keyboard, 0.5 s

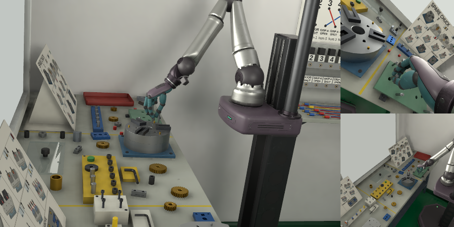R -2 558 1751, 0 100 0, -97 0 -24, 1, tips 15 39 124, 24 55 125, 6 56 125, -10 43 56, -22 42 51. Base. Camera 631, 3 30 95, 99 -11 0

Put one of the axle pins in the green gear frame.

> a1 f11 x1
